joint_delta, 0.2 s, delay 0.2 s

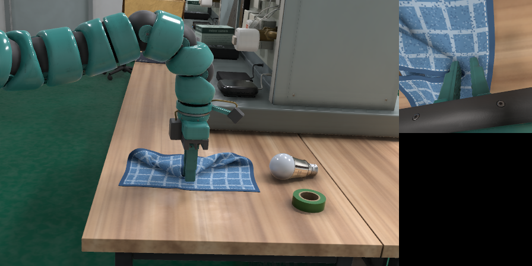R joints 60 12 -30 16 -47 -37 5, 623 -414 19, 0 0 -100, -64 -77 0, 15. Torso joints 660. Camera -44 -985 421, 73 60 -34, 65 -75 7

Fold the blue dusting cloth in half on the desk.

R496491506517474493439521
